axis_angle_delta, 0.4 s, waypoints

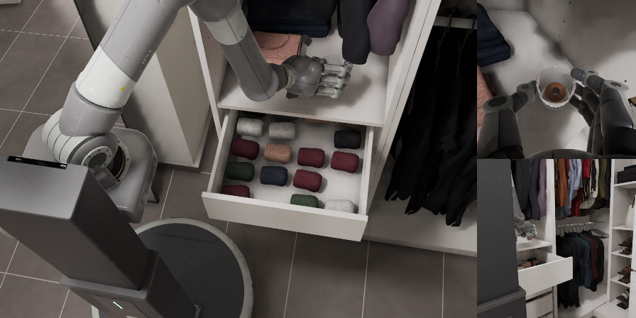R 506 -476 286, 60 -60 -53, -58 -78 23, 60, tips 0 -44 176, 30 34 178, 0 39 178, -30 38 178. Camera -393 -494 1465, 44 16 -88, 19 -98 -8

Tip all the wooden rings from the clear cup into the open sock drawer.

position: -9.8 0.8 0.3; rotation: -0.64 0.56 0.53 24.8; gripper: 4.5; thumb: 0.0 1.0 -0.2; index: 0.0 -0.5 -0.1; middle: 0.0 -0.6 -0.1; ring: 0.0 -0.6 -0.1
